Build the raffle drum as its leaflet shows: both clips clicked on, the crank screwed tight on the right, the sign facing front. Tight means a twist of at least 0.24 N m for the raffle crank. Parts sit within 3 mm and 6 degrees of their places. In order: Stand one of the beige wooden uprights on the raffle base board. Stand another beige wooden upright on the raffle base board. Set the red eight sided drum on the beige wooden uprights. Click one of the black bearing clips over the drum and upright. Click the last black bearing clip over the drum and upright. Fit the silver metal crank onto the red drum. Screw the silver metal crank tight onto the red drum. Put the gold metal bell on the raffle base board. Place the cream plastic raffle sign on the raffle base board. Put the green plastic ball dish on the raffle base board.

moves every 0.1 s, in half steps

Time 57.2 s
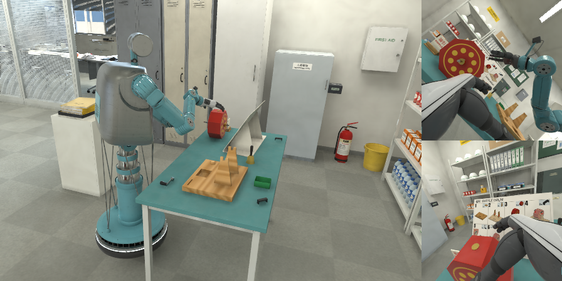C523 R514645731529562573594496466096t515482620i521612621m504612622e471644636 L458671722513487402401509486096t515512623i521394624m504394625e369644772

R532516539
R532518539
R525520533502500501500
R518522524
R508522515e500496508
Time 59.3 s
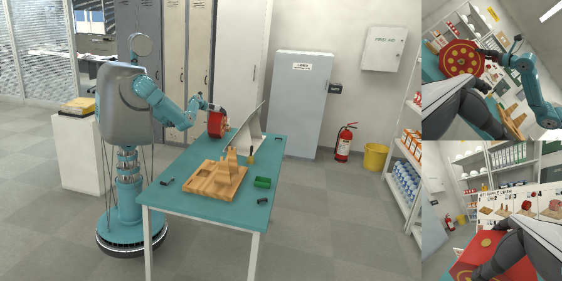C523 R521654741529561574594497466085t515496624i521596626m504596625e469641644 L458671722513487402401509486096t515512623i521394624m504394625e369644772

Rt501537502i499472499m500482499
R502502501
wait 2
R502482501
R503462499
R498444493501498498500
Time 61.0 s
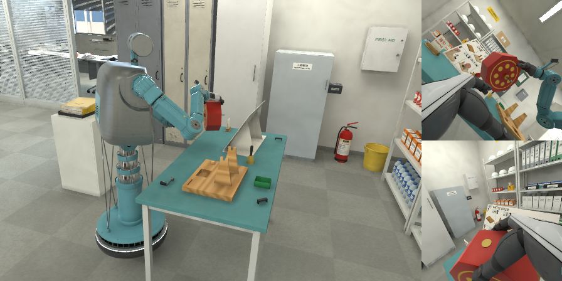C523 R509626702492561579599496512086t514495625i521596625m503596625e482636599 L458671722513487402401509486096t515512623i521394624m504394625e369644772

R476452409500466500500
R478454416500468500500
R479458425501472503500
R484468445501478503500
R490478464502486501500
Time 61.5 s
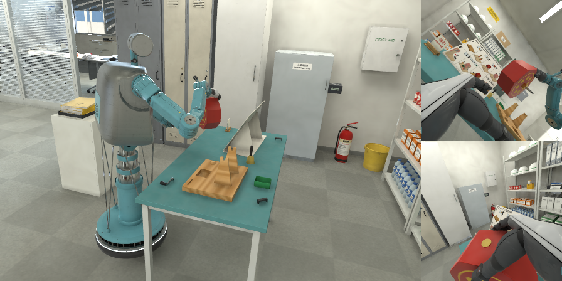C523 R502616682472562574593497538086t514495625i521596625m504596626e480623574 L458671722513487402401509486096t515512623i521394624m504394625e369644772

R497488482
hold
hold
hold
B499497500
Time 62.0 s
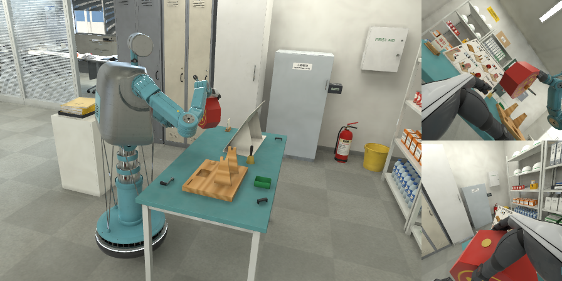C523 R502615680470561573592497540086t514495625i521596625m504596626e479621571 L458671722513487402401509486096t515512623i521394624m504394625e369644772

B497488500
Rt504537501 B494476500
B491463499
B488453499
B486446499
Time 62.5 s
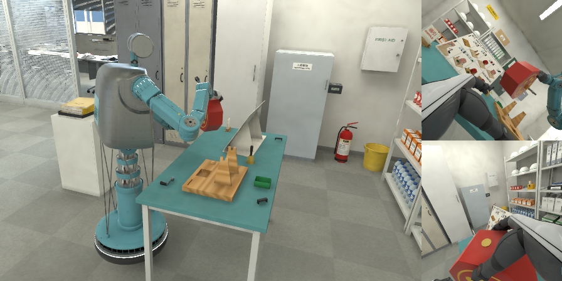C523 R505615665470561573592497540085t515496625i521596625m504596626e483621556 L461671707512487402401509486096t515512623i521394624m504394625e373644757

B485441499
B485439499
B485441500
B486445500
B488452499
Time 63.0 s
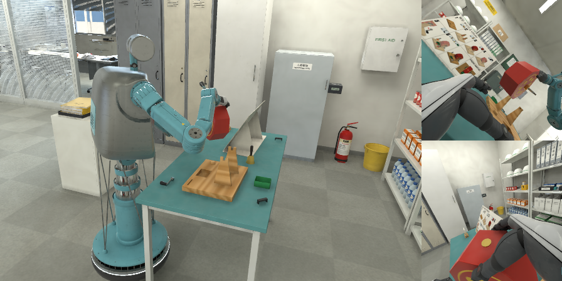C523 R513615631470561574592497540085t515496625i521596625m504596626e490621523 L469671674512487402401509487096t515512623i521394624m504394625e380644724

B491461499
B493473499
B496485500
Ri499470499
R499496504
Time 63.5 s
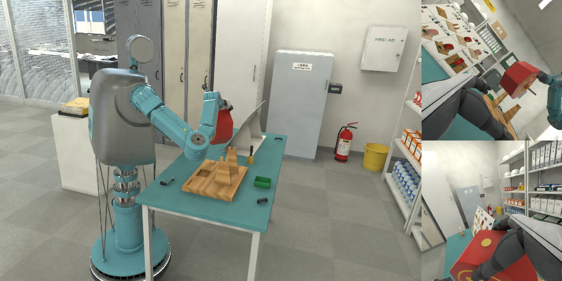C523 R515615618471561574592497540085t515496625i521596625m504596626e493621510 L472671660512487402401509487096t515512623i521394624m504394625e384644711

hold
hold
hold
Rt502535501m501482498
hold
hold
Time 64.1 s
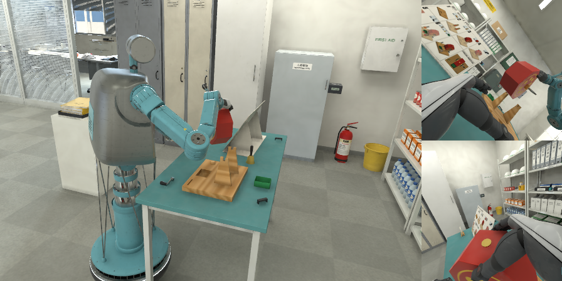C523 R516614619471561574592497540085t515496625i520596625m503596625e493621510 L472671661512487402401509487096t515512623i521394624m504394625e384644711

R507482483500490500500
R515464465500480500500
R524446449500474500500
R529438440500468500500
R530438436500464500500
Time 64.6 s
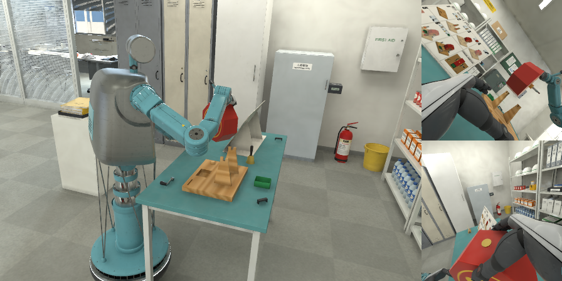C523 R520605609457561567583497556085t515496625i520596625m504596625e493614505 L472671661512487402401509487096t515512623i521394624m504394625e384644711

R528448435500462500500
R526466437500462500500
R528486437500462500500
R528506437500462500500
R528520437500464500500
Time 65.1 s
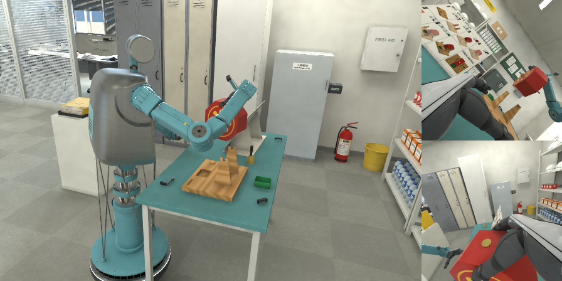C523 R526598591438561549559496580085t515496625i521596625m504596625e497612510 L472671661512487402401509487096t515512623i521394624m504394625e384644711

R525530439499464502500
R523542444497466501500
R516568461498476499500
R508592481498486499500
R502598494497494501500
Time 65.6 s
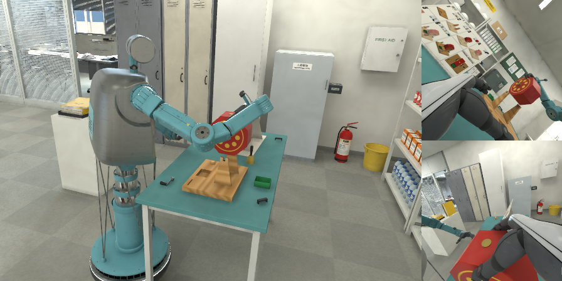C523 R531613578428561533538496592085t515496625i521596625m504596625e498615514 L472671661512487402401509487096t515512623i521394624m504394625e384644711

R501586498
R500564500
R500540500
R498518499
hold
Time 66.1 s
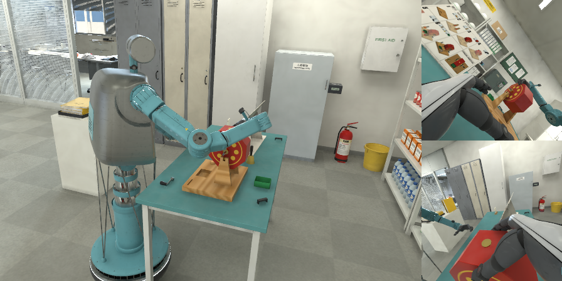C523 R531629578427561532538497593085t515496625i521596625m504596625e496621514 L472671661512487402401509487096t515512623i521394624m504394625e384644711

hold
hold
R501498498503500499500
R500502494505500497500
R499504491507500498500
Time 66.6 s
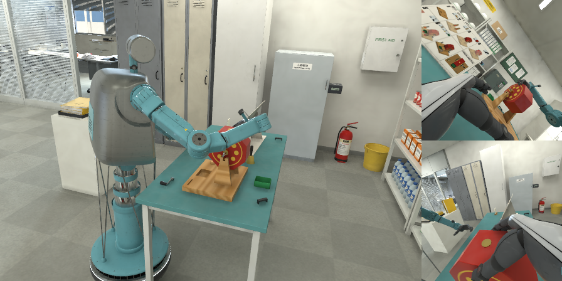C523 R531630577428561533538494592085t515496625i520596625m504596625e495621513 L472671661512487402401509487096t515512623i521394624m504394625e384644711

R496504492507500498500
R497506495504500499500
R499508497
R500508500
R501506498
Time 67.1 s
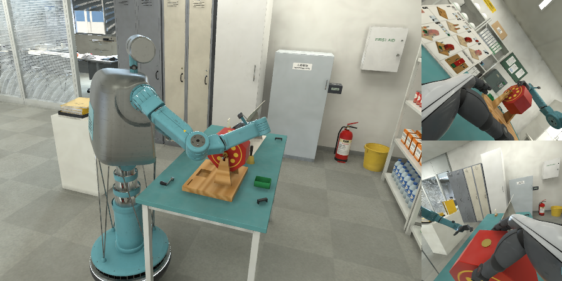C523 R531632576428561535538491592085t515496625i521596625m504596625e493623512 L472671661512487402401509487096t515512623i521394624m504394625e384644711

R499506496
R499506496
R499504497
R499504502497500501500t502534502i500470499
R501506504
